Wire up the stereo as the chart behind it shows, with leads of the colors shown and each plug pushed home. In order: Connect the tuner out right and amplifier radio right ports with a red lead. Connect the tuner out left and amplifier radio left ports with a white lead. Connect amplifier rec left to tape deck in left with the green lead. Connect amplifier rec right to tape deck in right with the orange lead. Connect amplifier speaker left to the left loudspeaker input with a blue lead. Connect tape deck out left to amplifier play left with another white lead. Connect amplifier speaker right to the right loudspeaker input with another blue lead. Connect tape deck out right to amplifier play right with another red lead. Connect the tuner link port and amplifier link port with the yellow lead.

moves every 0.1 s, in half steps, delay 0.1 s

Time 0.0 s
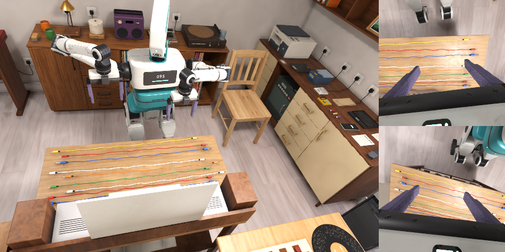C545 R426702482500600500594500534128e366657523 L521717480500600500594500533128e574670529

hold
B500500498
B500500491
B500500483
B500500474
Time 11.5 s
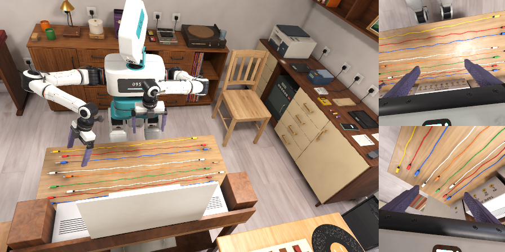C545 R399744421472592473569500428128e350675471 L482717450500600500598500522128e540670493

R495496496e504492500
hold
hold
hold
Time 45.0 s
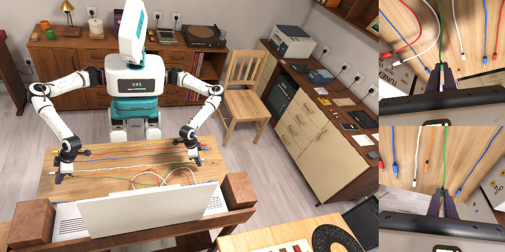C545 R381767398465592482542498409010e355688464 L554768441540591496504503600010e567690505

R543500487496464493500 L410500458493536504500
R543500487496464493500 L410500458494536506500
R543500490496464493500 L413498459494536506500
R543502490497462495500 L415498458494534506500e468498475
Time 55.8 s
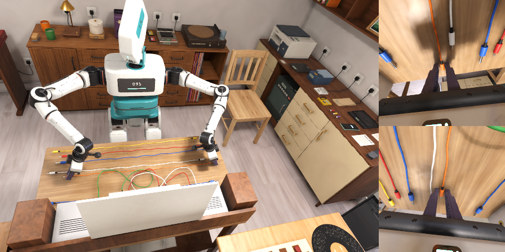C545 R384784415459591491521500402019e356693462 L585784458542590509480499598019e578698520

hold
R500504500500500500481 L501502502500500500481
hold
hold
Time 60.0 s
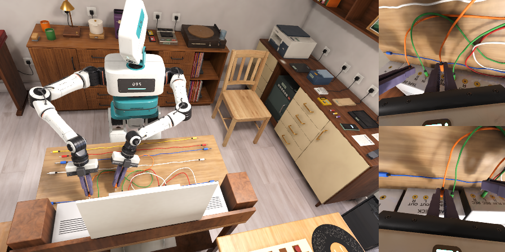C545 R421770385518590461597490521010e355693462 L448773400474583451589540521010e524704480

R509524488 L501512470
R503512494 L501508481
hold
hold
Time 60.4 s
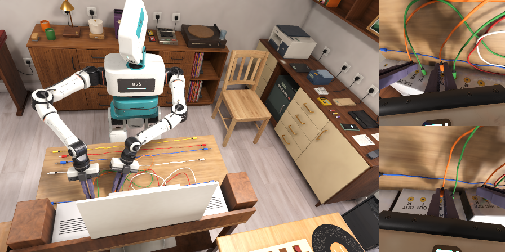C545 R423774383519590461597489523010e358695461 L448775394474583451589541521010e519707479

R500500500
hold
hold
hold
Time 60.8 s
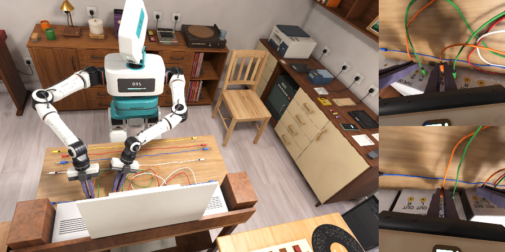C545 R423774383519590461597490522010e358695461 L448775394474583451589541521010e519707479

hold
L500498500
R500498496
R498498492 L499496498
R499500489 L499498494
R501502490 L501500490
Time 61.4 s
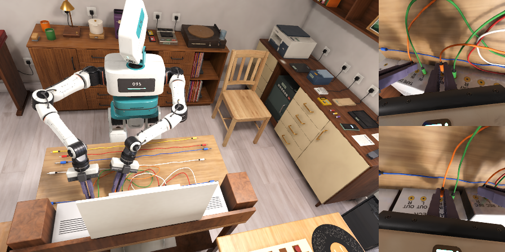C545 R423774382519590461597489522010e358695460 L448774394474583451589541521010e519707479

R501502490 L503502489
R501502490 L501500490
R501500490 L501498490
R502500487 L503500489
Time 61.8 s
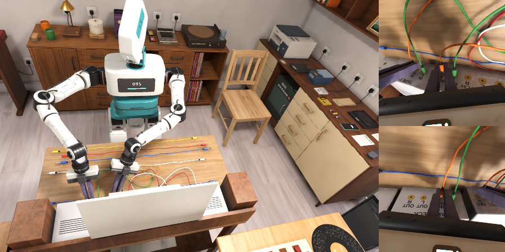C545 R423774380519590462597489522010e360695460 L448774392474583451589541521010e517708479

R502500483 L504498486
R501500486 L504498486
R502500487 L506498485497500499500
R503500485498500501500 L506500485
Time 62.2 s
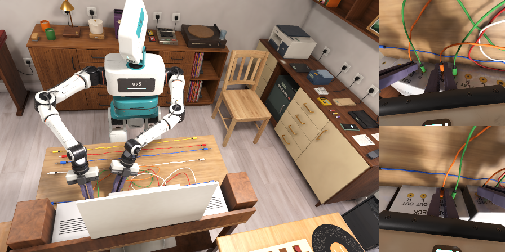C545 R423774379519591462597489523010e361696459 L449774390473583451589540521010e516709479

R504500482 L506500483
R504500479 L505500481
hold
hold
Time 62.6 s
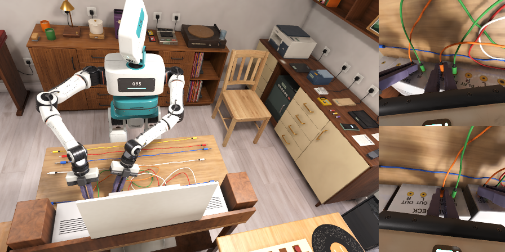C545 R424774377518591463597490523010e363696458 L449774389474583452589540521010e514709479

hold
R500500496 L503500496
R498502501 L501500502e508488498
R497502502 L500500504e509490500
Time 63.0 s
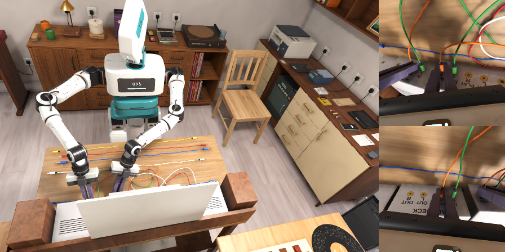C545 R424774377518591462597490523010e363696458 L449774389474583451589541520010e515709479

hold
R498500501
hold
L500500500500500500500
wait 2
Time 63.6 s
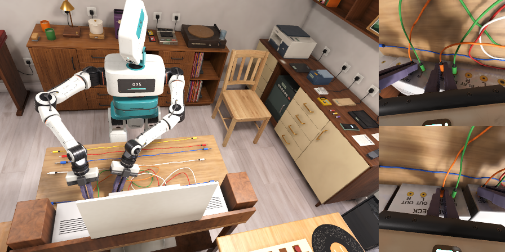C545 R424774377519590461597490523010e362696459 L449775389473582450589541520010e515708479

hold
R497500504500500500514 L501500502500500500515
R497500504500500500509 L501500502500500500509
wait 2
L498498501
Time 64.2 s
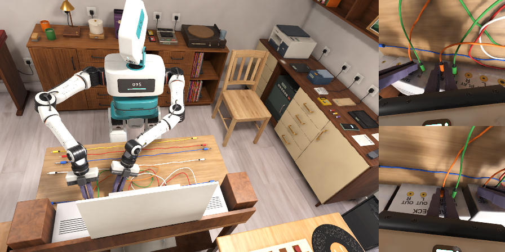C545 R424774377519590461597490523014e361696459 L449775389473582450589541520021e516708479

hold
hold
R498488505 L503490510502500499500
R496474514500500500504 L509474520502500499503
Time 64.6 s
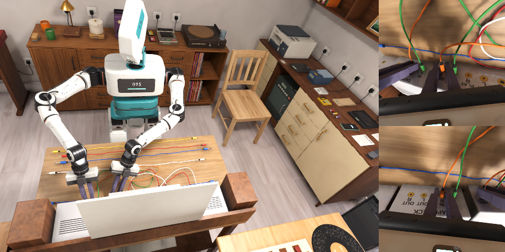C545 R423774378519590461597490523019e361696459 L449774389473582450589541520019e516708479

R488460520500504500500 L524460530502496499500
R480454525502510499500 L539456538502490499500
R473464517503520501500 L563468536505480497500
R471486505501528502500 L586486530507472496500e556468515
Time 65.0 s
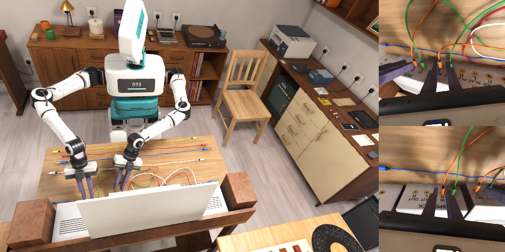C545 R421767382518590461598490519023e357692462 L454767395476583450589540524022e525702480

R470502496501534502500 L598500523509466495500e550472516
R469504494500536500500 L602506519509464495500e545484516
R468502495500534500500 L598506519509464495500e538484515
R468502495501534502500 L595508518509464495500
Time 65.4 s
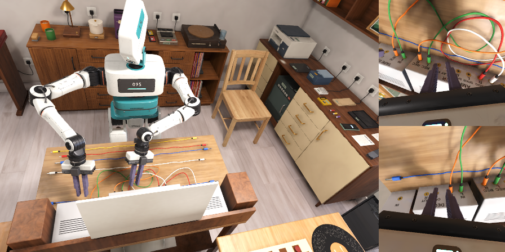C545 R414765382507590458599490496023e356690462 L474765401490586450581536546022e536697484

R469502494501534502500 L590504518509464495500
R472504495501534502500 L591504520509464495500
R473504497501534502500 L591502523509464495500
R473504497501534502500 L591502523509464495500e524486514
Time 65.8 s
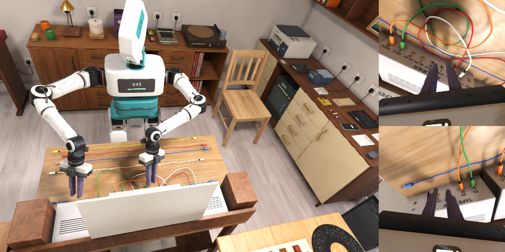C545 R407765381496591458595491470023e358690461 L494766405506589455567530568022e543695487

R472504495500534500500 L587502520509466495500
R471504498500534500500 L585502517508466493500
R472504499501534502500 L586504519509464495500
R474504498501534502500 L586504523509464495500
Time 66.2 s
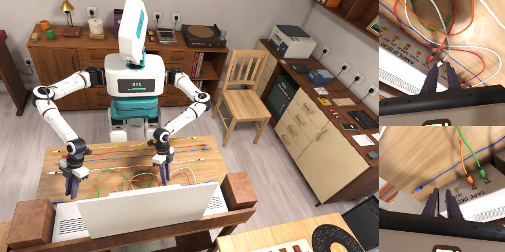C545 R401766380485591461584491447023e361690460 L513767409520591464547523585022e548693490

R474504498501534502500 L587504525509464495500e515494510
R471502498500534500500 L589502524508464493500
R471502498500534500500 L591500523508464493500
R474502498501534502500e523500492 L591502523509464495500
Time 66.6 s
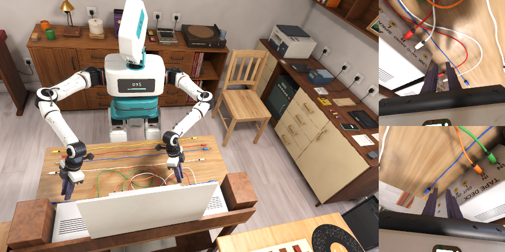C545 R395767380475591467568492427023e364690458 L532767415532592476523517596022e552692492

R474504498501534502500e526500490 L591504523507466496500
R473504497500532500500 L592504525507466496500
R471504498500532500500 L592504526508466493500
R471506498501532502500 L592502526508466493500e504504503
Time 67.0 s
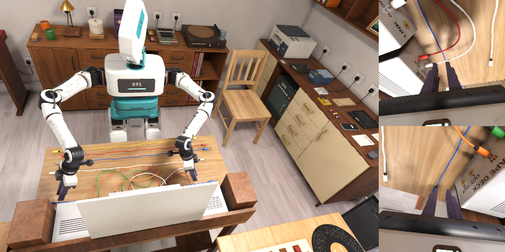C545 R389768379467591475547493412023e369691457 L552768420538592491497511599022e555694494

R463512495501528502500 L586508523507474496500e506502506
R453518494499520503500 L572512519503484498500
R453518494498510501500 L554516515501492497500
R466514496 L535514510
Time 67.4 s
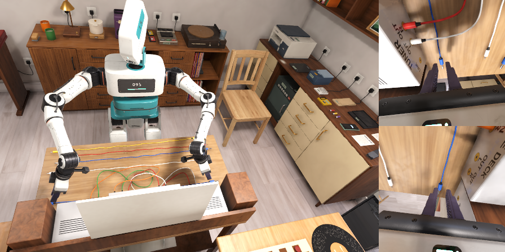C545 R381770378462591483528494404023e372694455 L571770425541591504478506597022e557695495

R483508498500500500500 L519510505
L505504502500500500500
R500500500
hold
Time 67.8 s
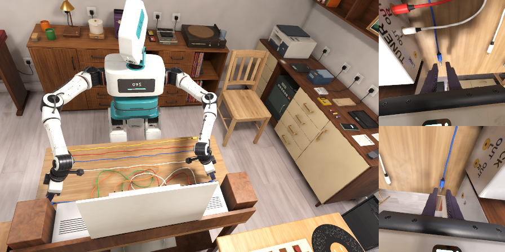C545 R376772378462591483526493404023e370695456 L576772426542591504477506597022e559697496

hold
hold
R500514500500502500500 L502514495500498500500
R499530498500504500500 L501530490
R499540498500504500500 L503542489499498498500
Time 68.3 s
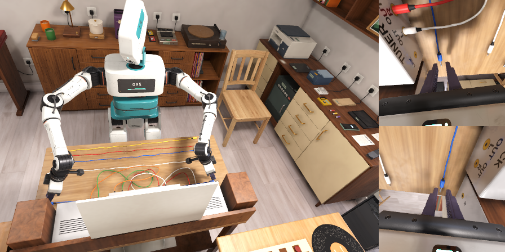C545 R376773378461591483526493404023e370696456 L576773426542591504476507597022e558697496

R499542498500504500500 L504544491
R502536499500504500500 L503538496
R502528499 L499528498
R500514500 L500516500
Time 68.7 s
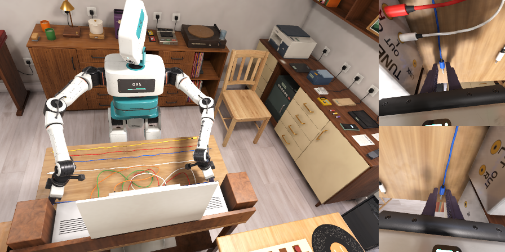C545 R376782378461591485523494403023e373701454 L576782424543590504475507597022e556703494

R500506500
hold
R500502500500500500477 L500502500500500500478
hold
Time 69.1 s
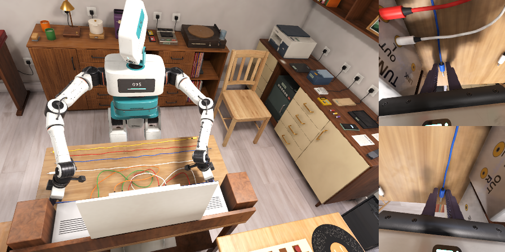C545 R376783377461591485522493403023e373702454 L576784424543590504475507597022e556704494

hold
hold
hold
hold
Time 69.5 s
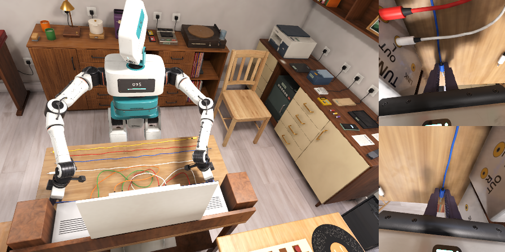C545 R376784378461591485523493403014e373702454 L576784424543590504475507597013e556704494

hold
hold
R503484498 L496484497
R509466500 L494464497
R519444505500498500500 L492440498502504499500
